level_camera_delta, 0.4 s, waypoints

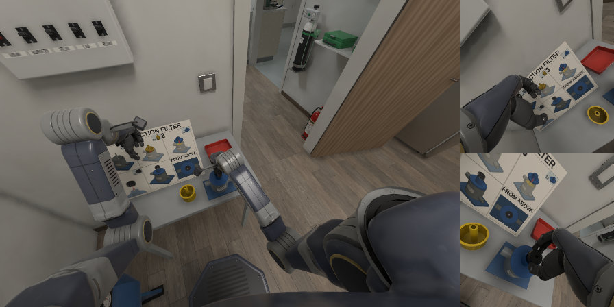R -54 602 384, 1 100 -1, -37 1 93, 28, tips 16 26 124, 24 69 125, 6 69 125, -10 40 60, -21 39 54. L -314 415 348, 0 100 0, 25 0 -97, 44, tips 15 -17 124, 24 -76 125, 7 -76 125, -10 -40 66, -21 -39 60. Base. Camera 750, 0 78 63, 100 0 0

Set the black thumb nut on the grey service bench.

R501499501500405501486t499516496i499491498m500492498r500501498l500501497 L500500500500500500501t500500500i500500500m500500500r500500500l500500500 B500500500
